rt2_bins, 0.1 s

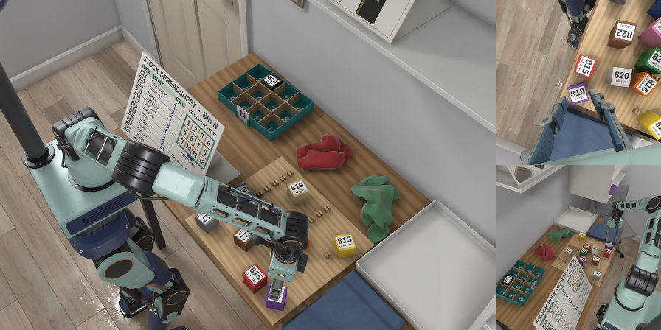R 270 -496 921, -8 10 -99, 75 66 0, 53. Base. Camera -92 -991 2251, 31 51 -80, 83 -56 -4

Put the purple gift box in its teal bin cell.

0 128 128 123 128 128 128 156 128 128 128
